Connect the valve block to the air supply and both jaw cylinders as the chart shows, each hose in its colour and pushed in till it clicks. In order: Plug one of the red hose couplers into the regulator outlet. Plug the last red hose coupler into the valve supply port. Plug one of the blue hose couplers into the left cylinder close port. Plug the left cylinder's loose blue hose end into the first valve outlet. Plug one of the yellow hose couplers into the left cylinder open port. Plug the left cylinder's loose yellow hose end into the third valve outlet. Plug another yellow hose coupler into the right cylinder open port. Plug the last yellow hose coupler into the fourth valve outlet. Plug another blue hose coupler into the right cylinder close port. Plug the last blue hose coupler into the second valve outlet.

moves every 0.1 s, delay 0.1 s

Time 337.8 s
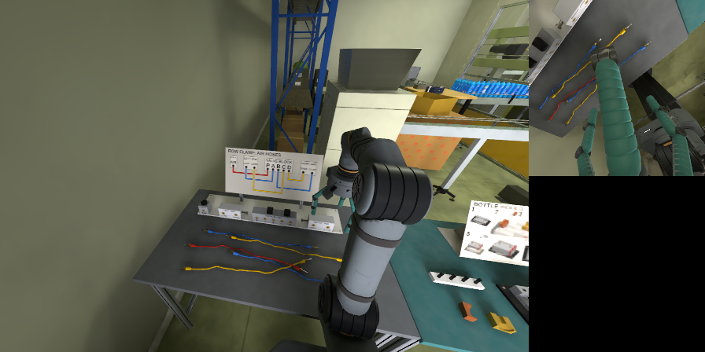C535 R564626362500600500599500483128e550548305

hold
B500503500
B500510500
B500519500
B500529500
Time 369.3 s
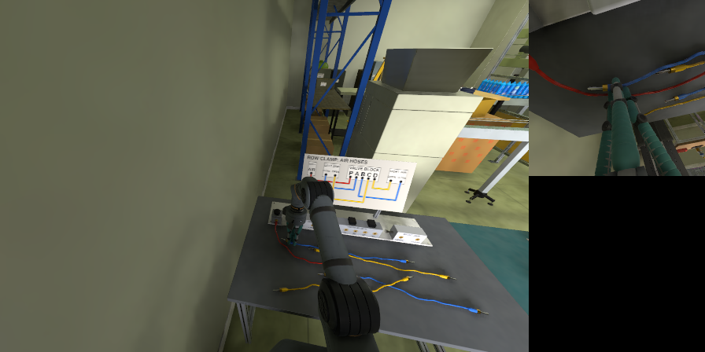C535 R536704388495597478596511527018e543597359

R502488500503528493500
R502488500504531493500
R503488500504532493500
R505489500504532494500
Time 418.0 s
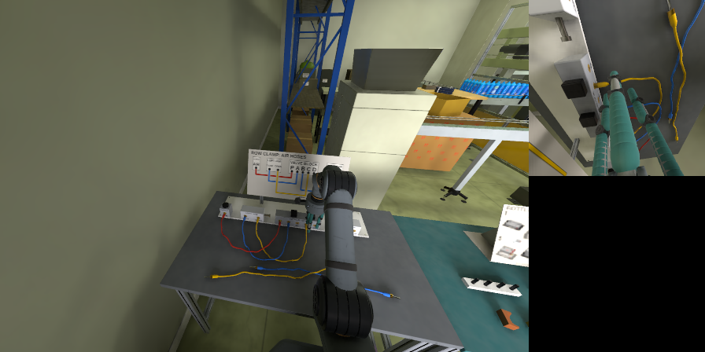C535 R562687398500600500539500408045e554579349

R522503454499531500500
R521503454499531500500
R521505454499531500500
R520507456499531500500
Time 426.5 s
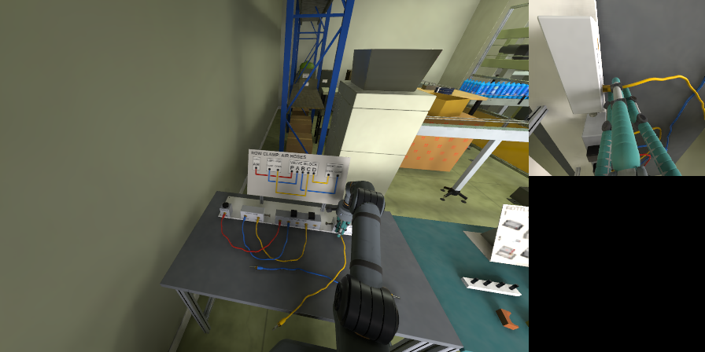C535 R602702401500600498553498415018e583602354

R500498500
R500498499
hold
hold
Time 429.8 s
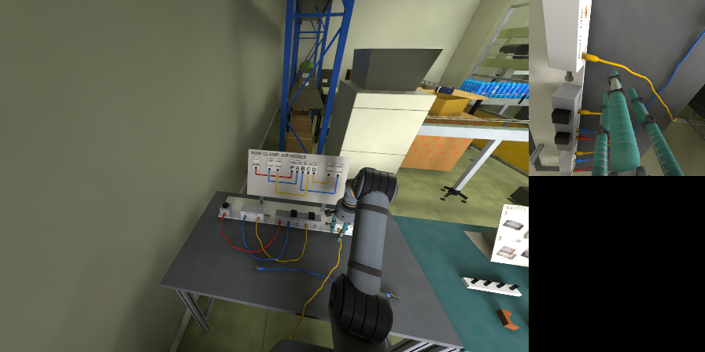C535 R590686385501600501579500438045e574574343

R461502454498464500500
R461501454499464500500
R461500455499465501500
R461500455498465501500
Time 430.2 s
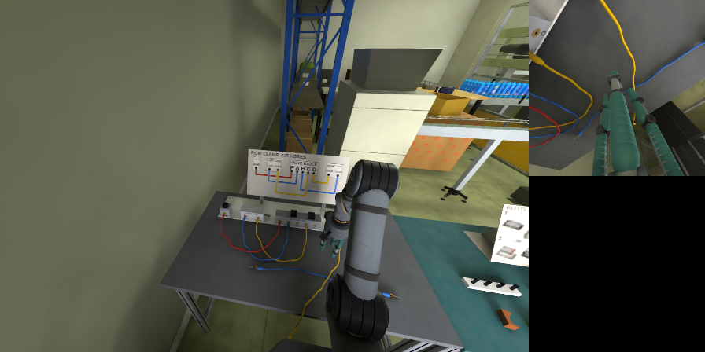C535 R573687365501600501599499488045e564563334

R462502456498465500500
R471502466499473500500
R483501480499484501500
R489501488498490501500e488499497
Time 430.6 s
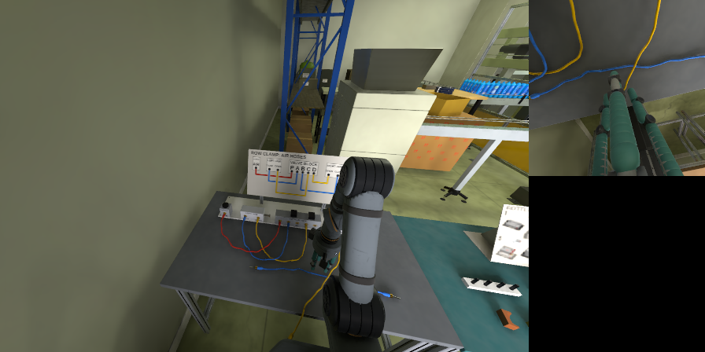C535 R558687347501600501593499536045e555557328

R491501489498491501500e482500495
R489500488499491500500e481500491
R489500487500491499500e483500490
R491500487500491499500e485501490
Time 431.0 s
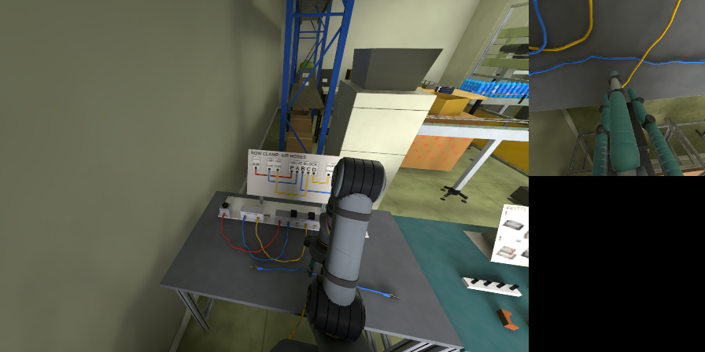C535 R553688341500600500586500550045e549557325

R490501486499489500500e484501488
R483503479499483500500e479503484
R477504472500479500500e476502478
R475505469500475500500e475504475
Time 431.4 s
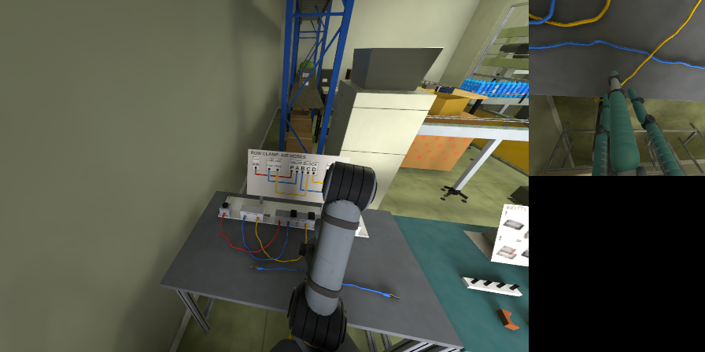C535 R547688334500600500575500566045e541557320

R474508469500470499500e473507477
R476510472499470499500e477508482
R483509481499477500500
R492506490499486500500
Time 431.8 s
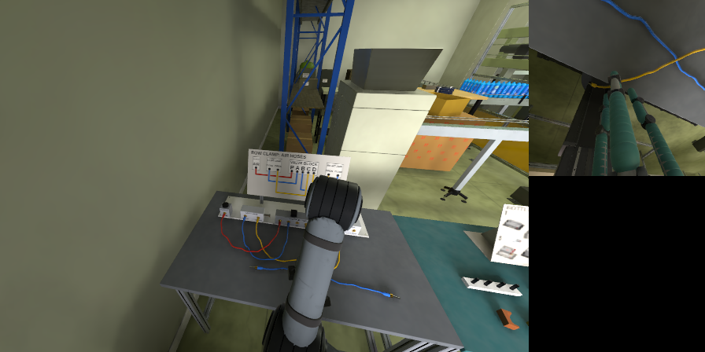C535 R537691321501600500541500591045e532560311

R498503497500494500500
R500500500500498500500
hold
hold
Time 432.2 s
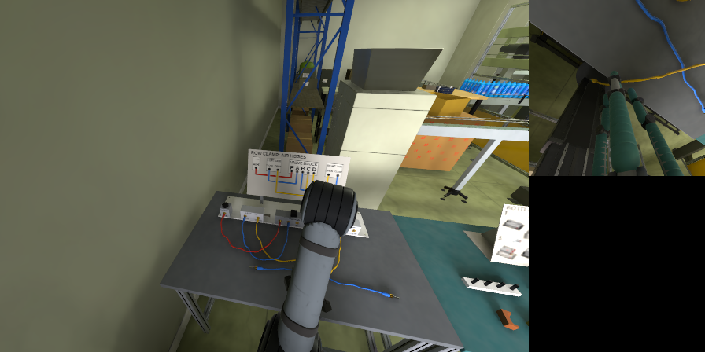C535 R534693318501600500529500596045e530561310

R504505499500495500489
R508511498500488500500
R512519496500481500500
R514526494500477500500
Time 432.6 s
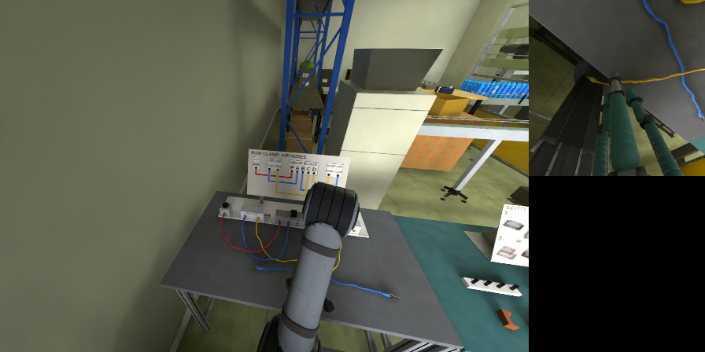C535 R536696318500600500520500598037e532563310

R511528495500482500500
R506525498500491499500
R502517500500497499500
R500509500500499499466
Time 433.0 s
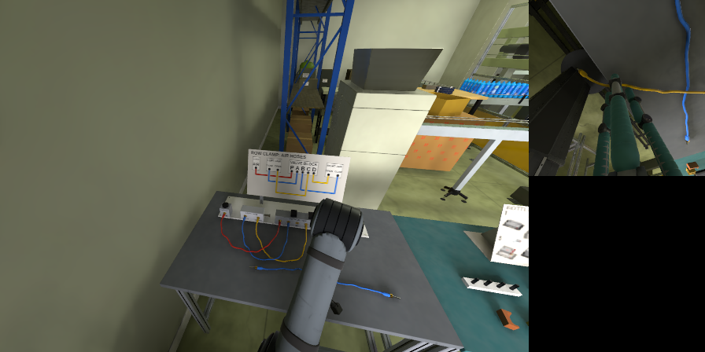C535 R540708316500600500495500600034e537575310

R500504501
hold
R499503500
hold
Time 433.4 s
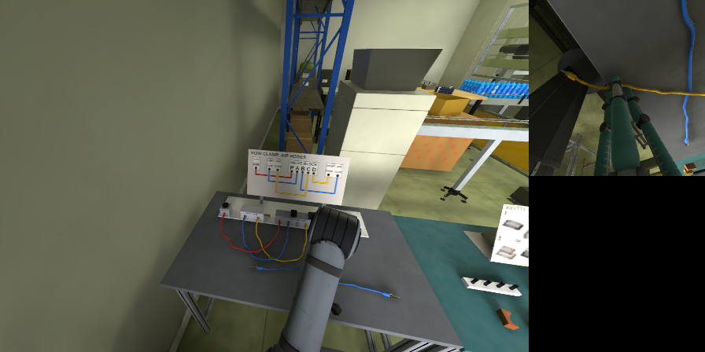C535 R541710317501600501494499600024e536577308

hold
hold
hold
hold
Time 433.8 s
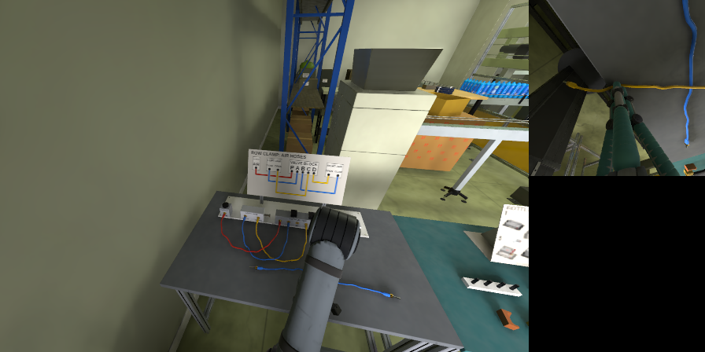C535 R541710317501600500494500600002e536578308

hold
hold
hold
hold
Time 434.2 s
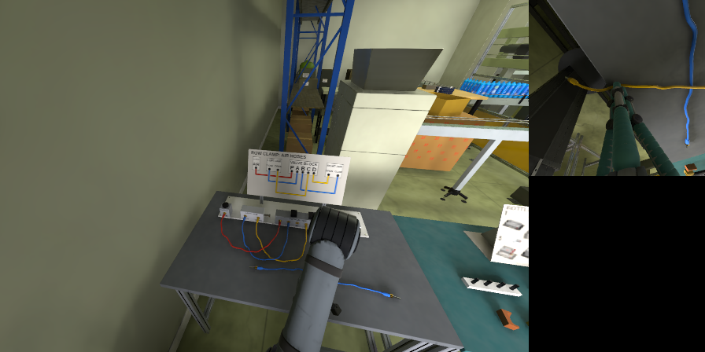C535 R541710316501600500494500600002e536578308

hold
hold
hold
hold
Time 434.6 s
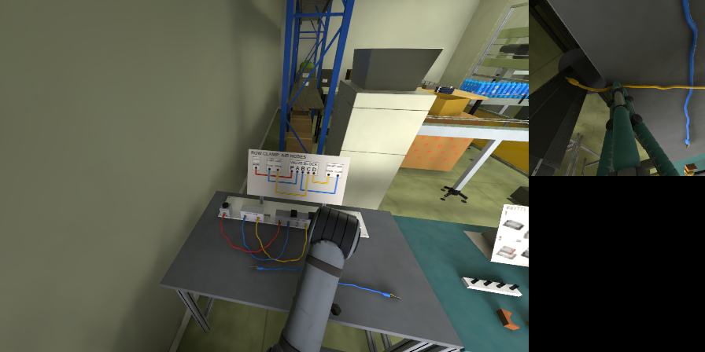C535 R541710316501600500494500600002e536578308

hold
hold
hold
R499496501
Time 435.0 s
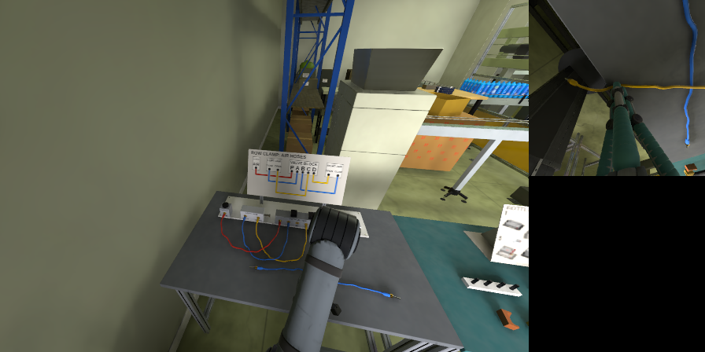C535 R541710316501600500494500600002e536578308

R499490502
R499480504
R497472506500501501500
R500508499500500500500
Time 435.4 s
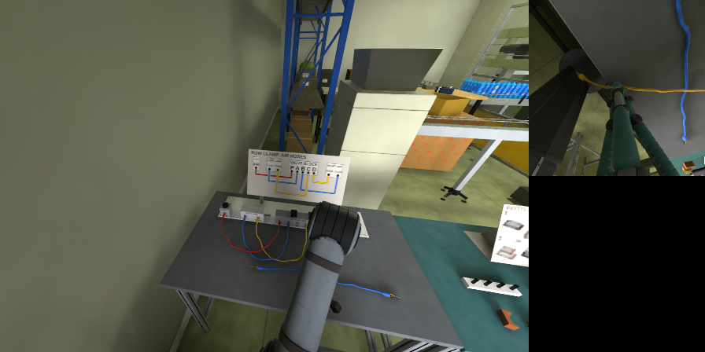C535 R540705317501600500494500600002e535573309

hold
hold
hold
hold
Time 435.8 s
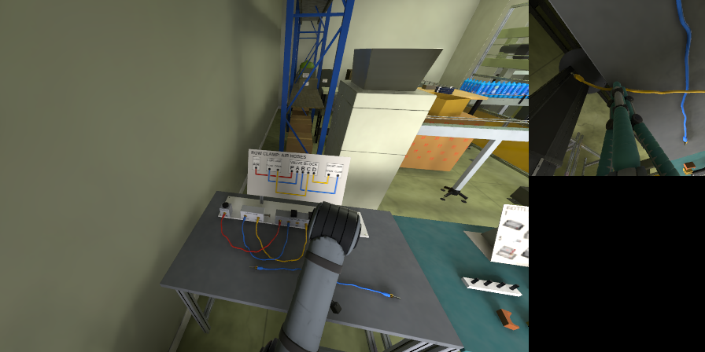C535 R540707317501600500494500600002e536575309

hold
hold
hold
hold
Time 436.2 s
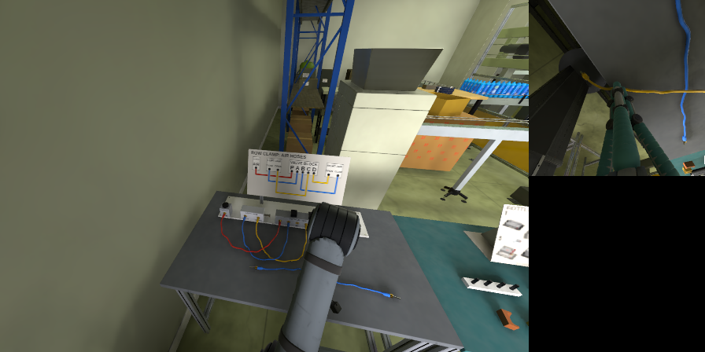C535 R540707317501600500494500600002e535575308

hold
hold
hold
hold
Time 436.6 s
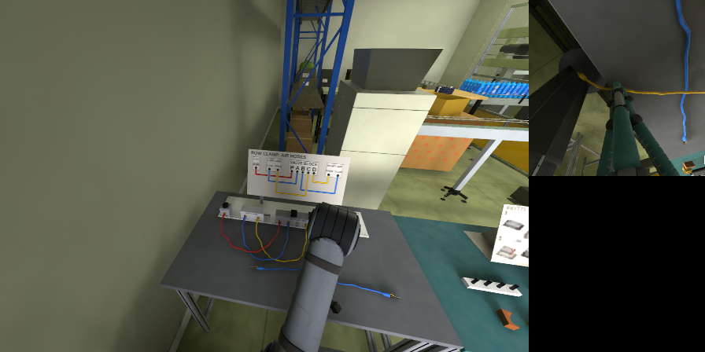C535 R540707317501600500494500600002e535575308

hold
hold
hold
hold
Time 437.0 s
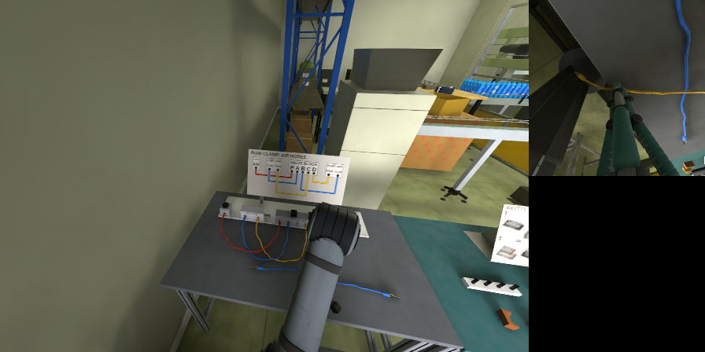C535 R540707317501600500494500600002e535575308

hold
hold
hold
hold
